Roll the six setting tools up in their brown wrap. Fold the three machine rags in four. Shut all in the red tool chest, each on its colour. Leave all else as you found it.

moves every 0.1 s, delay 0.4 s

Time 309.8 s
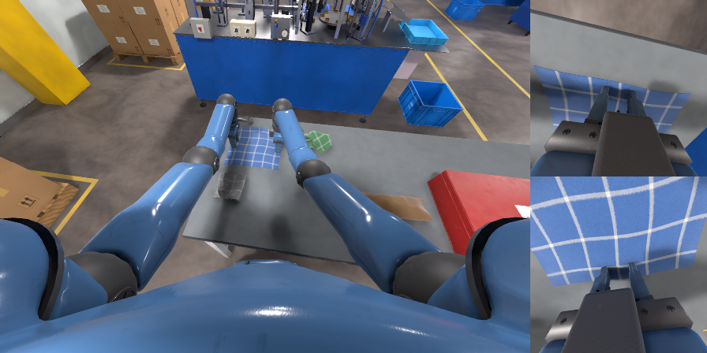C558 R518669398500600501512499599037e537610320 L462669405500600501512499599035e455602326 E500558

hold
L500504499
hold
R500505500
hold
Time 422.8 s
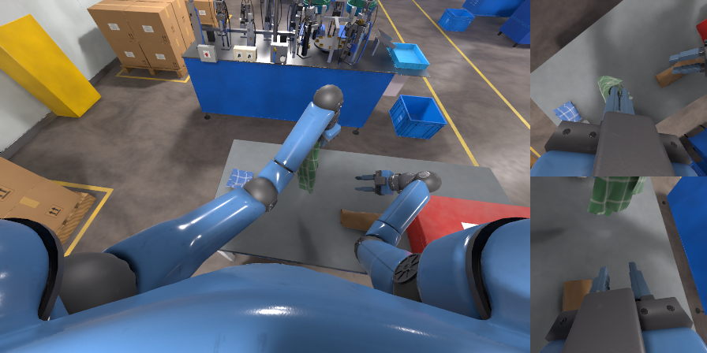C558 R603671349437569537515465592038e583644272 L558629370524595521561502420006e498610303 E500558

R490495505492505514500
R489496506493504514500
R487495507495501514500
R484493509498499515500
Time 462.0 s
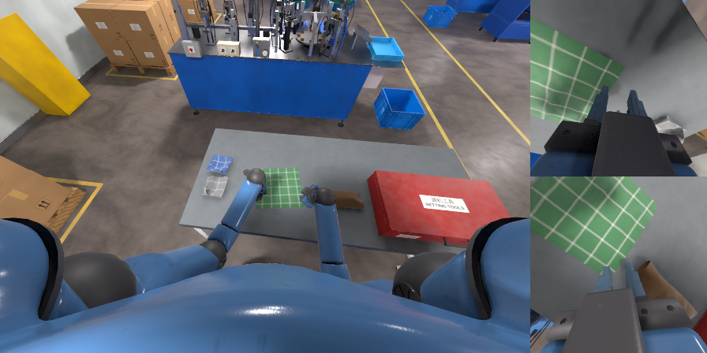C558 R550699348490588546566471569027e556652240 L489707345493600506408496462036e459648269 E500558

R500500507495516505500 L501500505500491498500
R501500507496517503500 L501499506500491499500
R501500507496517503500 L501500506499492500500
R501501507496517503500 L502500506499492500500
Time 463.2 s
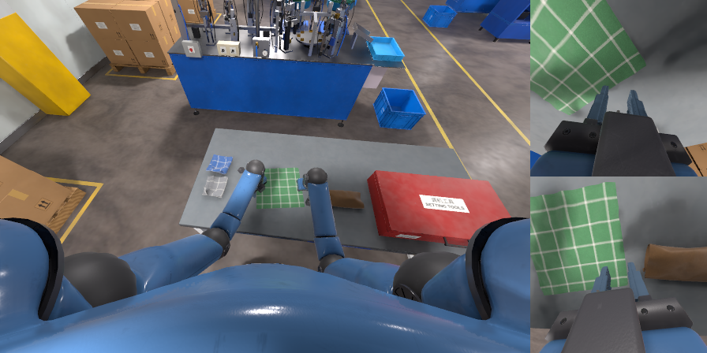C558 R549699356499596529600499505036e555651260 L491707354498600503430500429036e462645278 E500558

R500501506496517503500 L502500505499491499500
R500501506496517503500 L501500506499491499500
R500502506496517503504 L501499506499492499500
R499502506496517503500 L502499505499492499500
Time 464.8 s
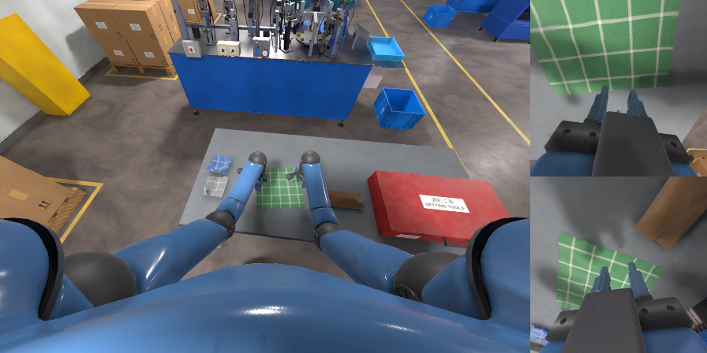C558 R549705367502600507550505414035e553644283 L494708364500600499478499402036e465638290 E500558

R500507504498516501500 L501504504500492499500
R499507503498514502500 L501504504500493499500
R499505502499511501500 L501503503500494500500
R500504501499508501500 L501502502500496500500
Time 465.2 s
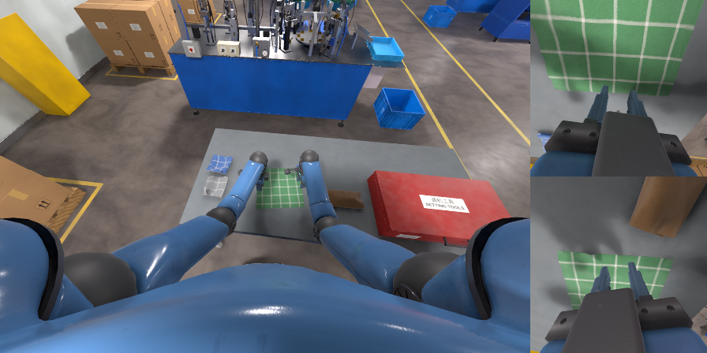C558 R549709369501600503526503403035e553642287 L495710366500600499493499400036e466636292 E500558

L501501500500498500500
R500500500500501500500
hold
hold
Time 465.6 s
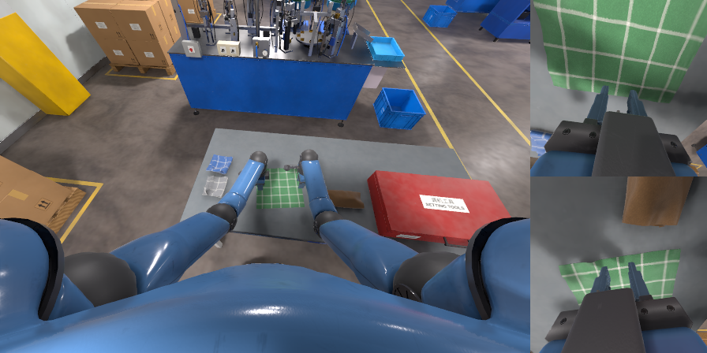C558 R549712370500600500506500400035e553640291 L495712367501600499503499400036e467635295 E500558

hold
R499503500 L498504501
R499507500 L497507502
R499509500 L497508501500500501500
R498510500 L498508501
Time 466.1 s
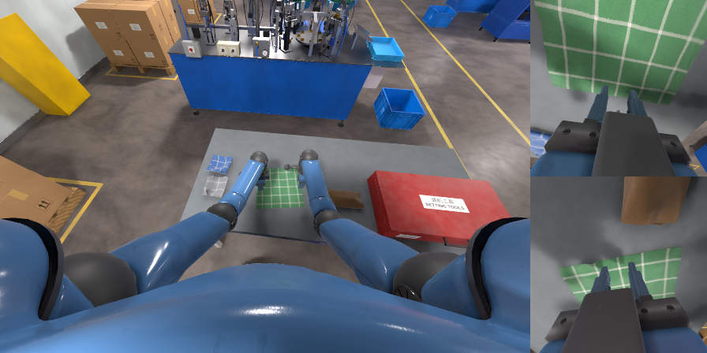C558 R549712371500600500504500400035e553639292 L495712368501600499504499400036e467634295 E500558

R497509500 L498508501
R498508499 L497507501501500500500
R499505499 L498504500
L499501500
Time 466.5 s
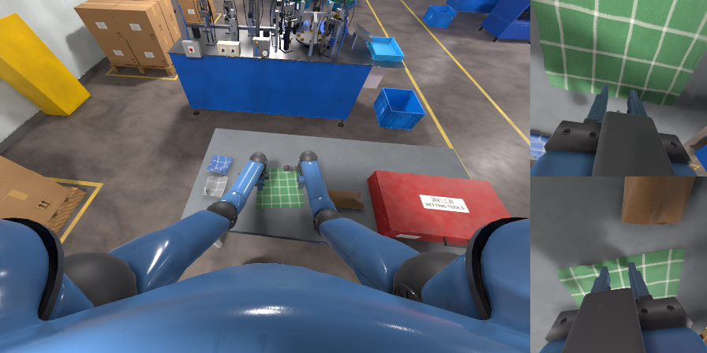C558 R548715371500600500504500400035e553639292 L494715368500600499504499400036e467633296 E500558

hold
hold
L500500500
R500501500 L500501500
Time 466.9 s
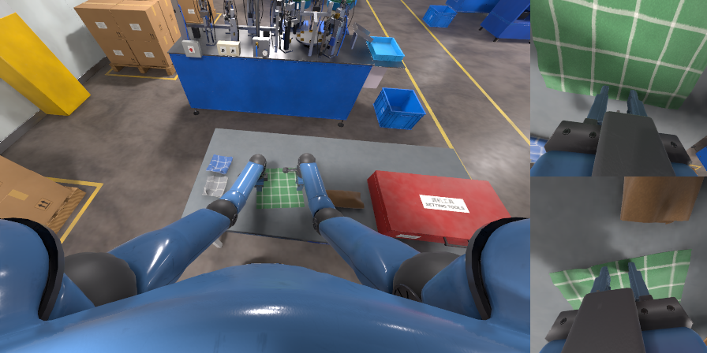C558 R547718370500600500504500400035e553638293 L493718368500600500504500400036e467633297 E500558

R500502500 L500503500
R500502500 L500503499
R500503500 L500502500
R500503500 L500503500
R500503499 L500504500
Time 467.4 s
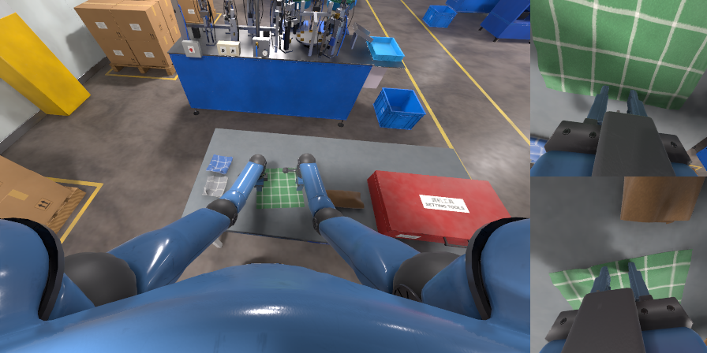C558 R547719370500600500504500400035e553638293 L493719369500600500504500400036e467632298 E500558

hold
L500503500
R500504500
R500504499500499500496 L500503500500500500495
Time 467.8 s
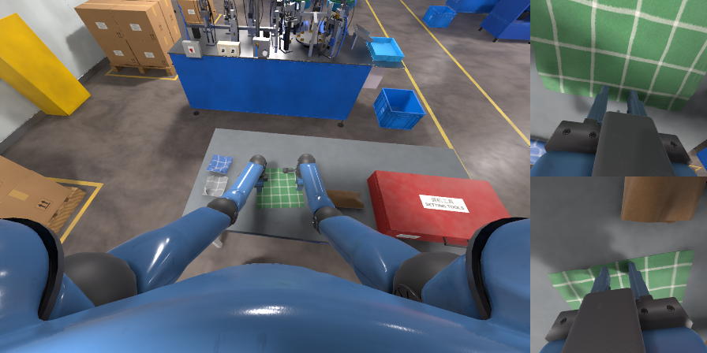C558 R547719371500600500504500400035e553638295 L493719369500600500504500400036e468632299 E500558

hold
hold
hold
R500503500
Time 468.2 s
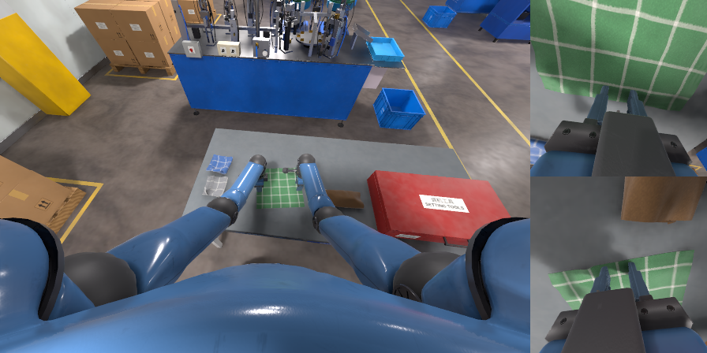C558 R547719371500600500504500400035e553638295 L493719369500600500504500400036e468632299 E500558

hold
R500504500500500501496 L500503500500500500495
hold
R500503500500501500497
R500503500500500500490
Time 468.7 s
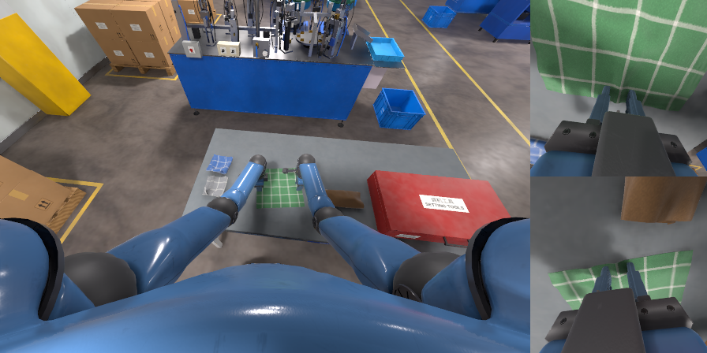C558 R547719371500600500505500400031e553638295 L493719369500600500504500400032e468632299 E500558

R500503500500500500497 L500503500500500500496
R500504500500500500505
hold
R501503499
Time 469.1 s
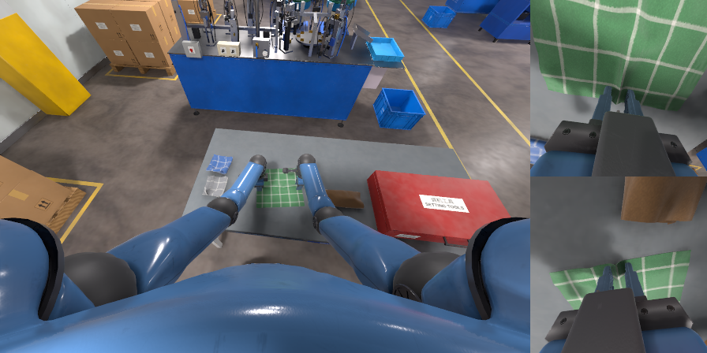C558 R547719371500600500504500400025e553638295 L493719369500600500504500400027e468632299 E500558

hold
hold
R500504499
hold
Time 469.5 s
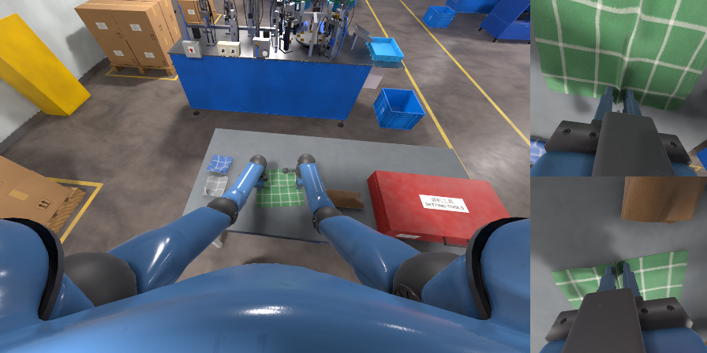C558 R547719371500600500504500400018e553638295 L493719369500600500504500400023e468632299 E500558

hold
hold
hold
R500503499
hold
hold
R500504499
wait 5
R500503499
hold
hold
R500504499
hold
hold
hold
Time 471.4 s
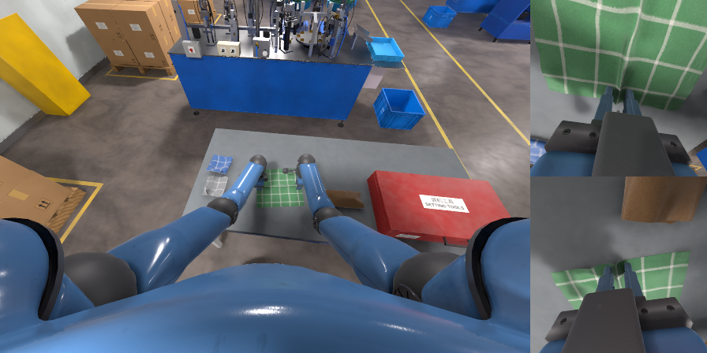C558 R547719371500600501504501400023e553638294 L493719369500600500504500400023e468632299 E500558

hold
hold
R500503499
hold
hold
R500504499
hold
hold
hold
hold
hold
hold
R500503499
hold
hold
R500504499
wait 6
R500503499
R500503499499500500495 L500504500500500500495
R500504500
L500503499
hold
L499503500
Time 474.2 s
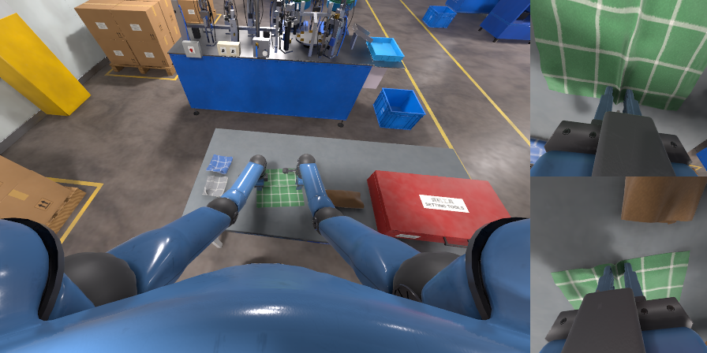C558 R547719371500600500504500400023e553638294 L493719369500600500504500400023e468632299 E500558

hold
R500504499500500501496 L500503500499500500495
hold
R501503499500500500496 L500504500500500500497
R500504499
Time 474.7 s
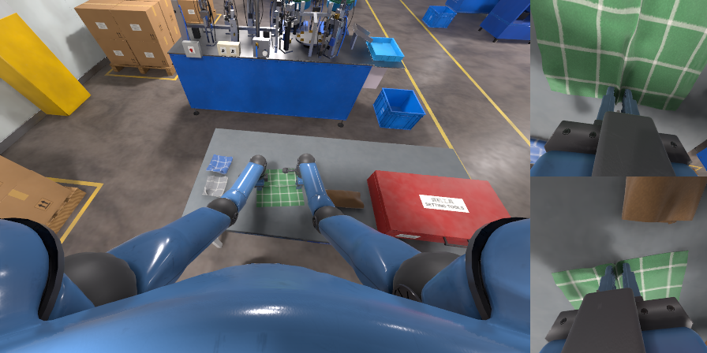C558 R547719371500600500504500400018e553638295 L493719369500600500504500400018e468632299 E500558

L499503499500500500497
hold
L500503500500500500505
hold
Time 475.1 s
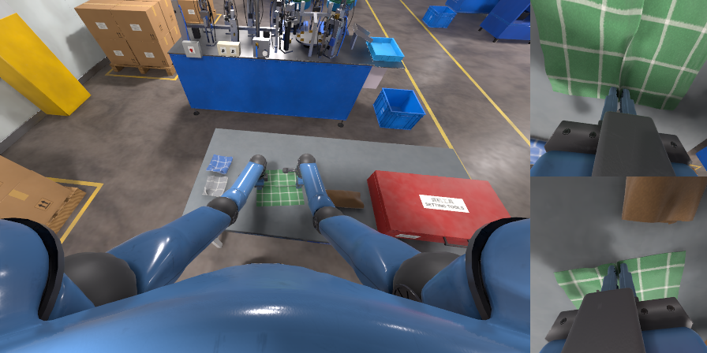C558 R547719371500600500505500400010e553638295 L493719369500600500504500400010e468631299 E500558

hold
R500503499 L500504500
hold
R500504499 L499503500
hold
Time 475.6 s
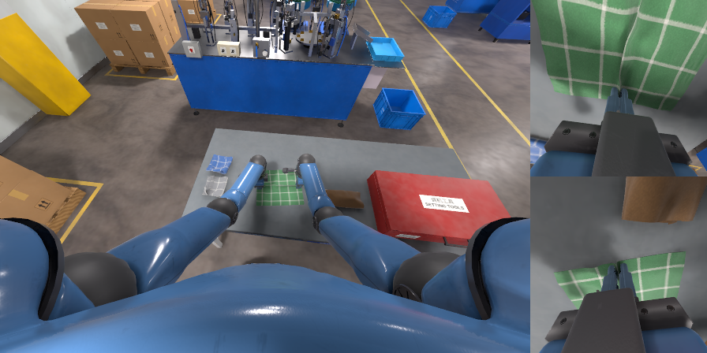C558 R547719371500600500504500400010e553638295 L493719369500600500504500400004e468632299 E500558

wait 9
L500504500
hold
R500503499 L499503500
hold
R500504499
hold
hold
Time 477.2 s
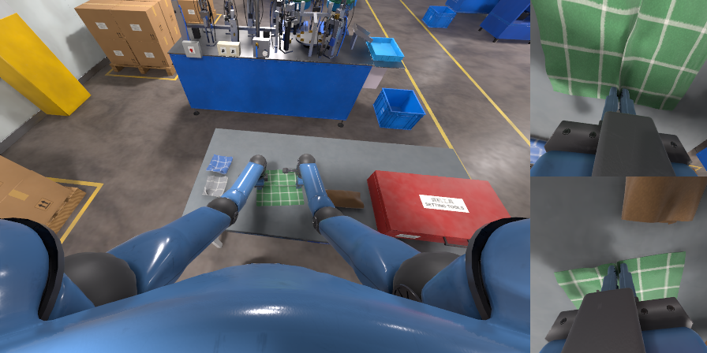C558 R547719371500600501505501400009e553638295 L493719369500600500504500400009e468632299 E500558

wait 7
R500503499
L500504500
R500504499
L499503499
hold
L500503500
